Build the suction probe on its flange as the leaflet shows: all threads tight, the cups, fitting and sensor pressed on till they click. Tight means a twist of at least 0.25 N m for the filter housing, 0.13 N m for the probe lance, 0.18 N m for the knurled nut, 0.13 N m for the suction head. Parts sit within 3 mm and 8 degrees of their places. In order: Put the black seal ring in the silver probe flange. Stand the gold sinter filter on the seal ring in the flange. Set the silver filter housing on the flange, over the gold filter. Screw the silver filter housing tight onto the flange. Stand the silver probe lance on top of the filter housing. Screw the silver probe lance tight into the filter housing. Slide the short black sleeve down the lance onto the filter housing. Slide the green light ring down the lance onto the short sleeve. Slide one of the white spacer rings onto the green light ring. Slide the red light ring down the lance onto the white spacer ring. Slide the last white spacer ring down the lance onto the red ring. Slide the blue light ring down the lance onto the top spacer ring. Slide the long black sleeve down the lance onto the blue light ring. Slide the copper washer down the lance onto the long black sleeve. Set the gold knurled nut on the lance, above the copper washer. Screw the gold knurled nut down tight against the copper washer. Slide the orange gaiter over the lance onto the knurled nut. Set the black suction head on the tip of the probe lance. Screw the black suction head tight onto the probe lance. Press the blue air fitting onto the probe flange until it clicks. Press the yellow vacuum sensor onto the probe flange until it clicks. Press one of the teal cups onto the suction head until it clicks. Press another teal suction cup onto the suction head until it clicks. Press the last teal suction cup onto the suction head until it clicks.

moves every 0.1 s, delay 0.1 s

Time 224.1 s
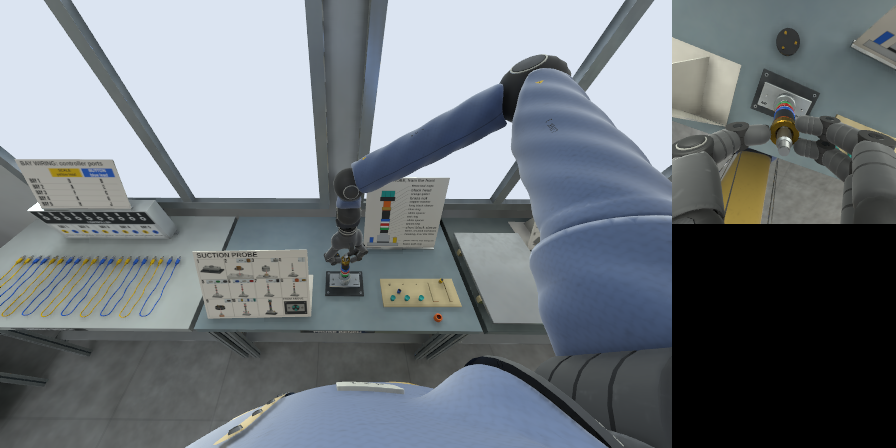C549 R507686366500600500598500522027t500473658i515522660m485523660e596540373 E491548

R498499499500551500500e509514498
R498499498500551500500
R498499498500551500500
R498499499500551500500e507513498
R498499499500551500500
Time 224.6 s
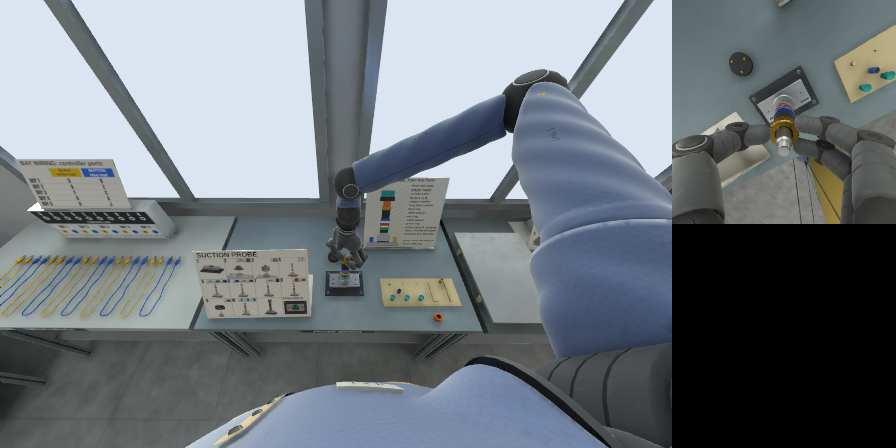C549 R507686367500600500576500435027t500473658i515522660m485522660e600546372 E491548

R498499499500551500500e506510499
R498499499500551499500
R498499499500550499500
R498499499500550500500e508512497
R499499499500551500500
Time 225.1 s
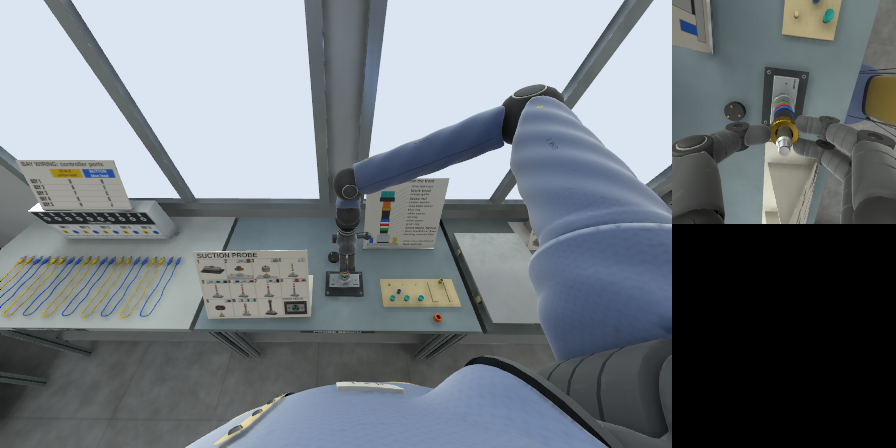C549 R507687367500600499494499400027t500473658i515522660m485522660e602553371 E491548

R499499499500551500500
R498499499500551500500e505512497
R498499499500550499500
R498499499500550499500
R499499499500551500500e506509497
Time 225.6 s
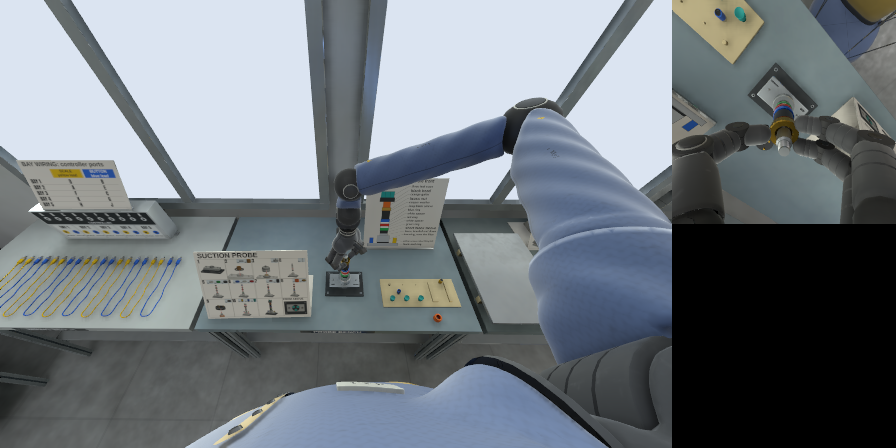C549 R507687366500600500417500445027t500473658i515521660m485522660e605558370 E491548

R499499499500550500500
R499499499500550500500
R499499499500549500500e504510497
R499499499500549500500
R499499499500549500500
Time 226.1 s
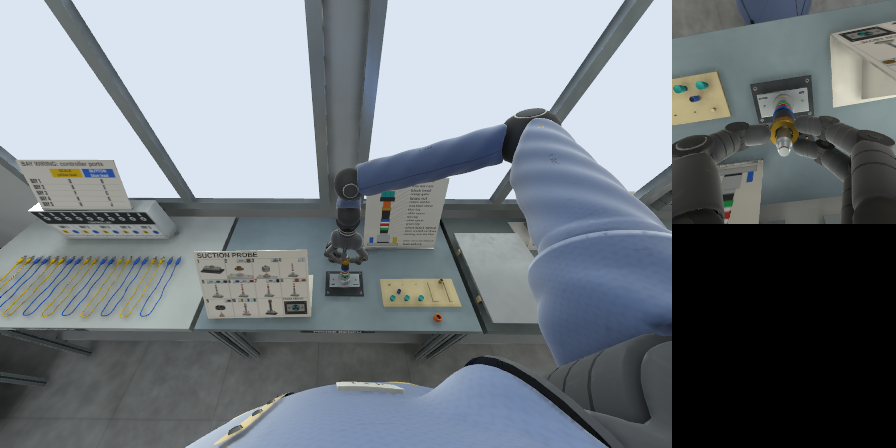C549 R507687366500600500405500532027t500473658i515521660m485522660e607563369 E491548

R499499499500548500500e504510497
R499499499500548500500
R499499499500547500500e503509497
R499499499500534500500
R499499499500515500500
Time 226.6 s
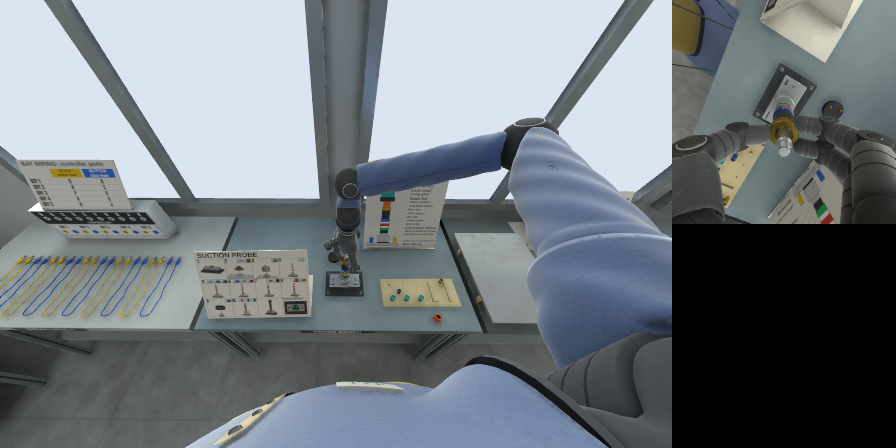C549 R507687367500600500465500594027t500473658i515521660m485522660e608568368 E491548

R499499498
Rt500505498i500496498m500495497
Rt500504499i500497499m500496498
R499499499500501500500t500502499i500499499m500498499e500497500
R499499499500503500500t500499500i500501500m500500501e498490502
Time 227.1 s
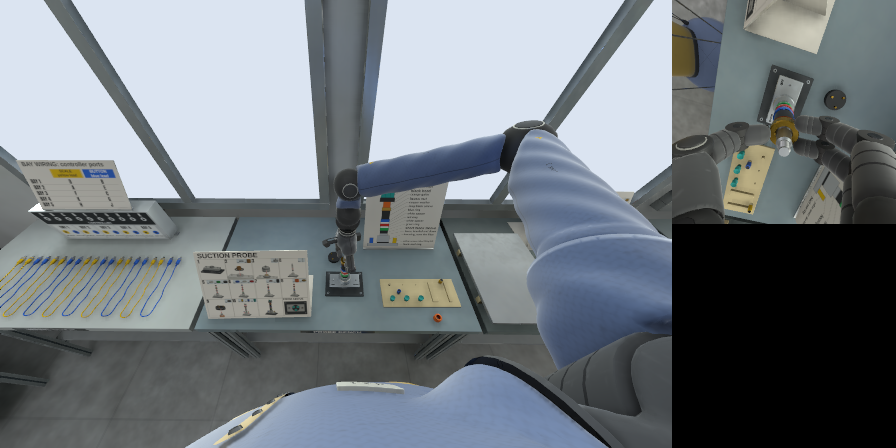C549 R507687366500600500478500597027t500473658i515521660m485523660e608569368 E491548

R499499499500503500500t500498500i500502500m500502500e498489502
R499499499500503500500t500497500i500503500m500503500e499491501
R500499499500489500500t500496500i500504500m500504500e498490501
R500499499500468500500t500495500i500507500m500507500
R499499499500454500500t500498500
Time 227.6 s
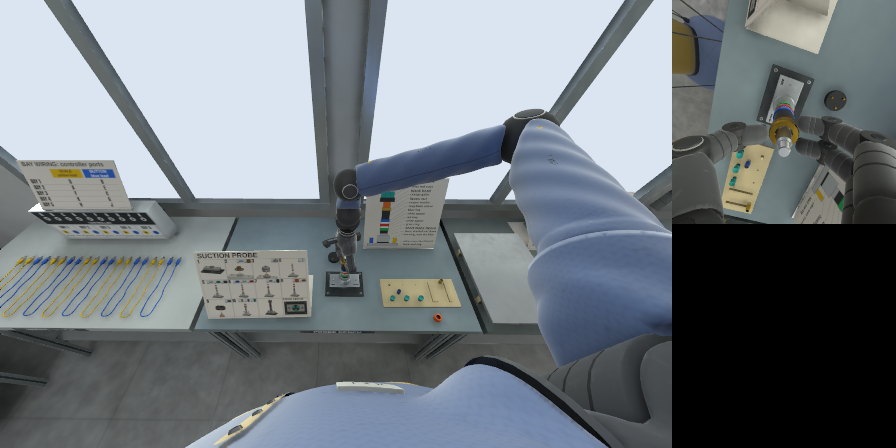C549 R507687367500600500469500595034t500469658i515525660m485526661e607563369 E491548

R499499498500451500500m500504499e498493501
R499498499500451500500i500502500
R499498499501452500500e499490501
R500499499501451500500
R499499499500451500500
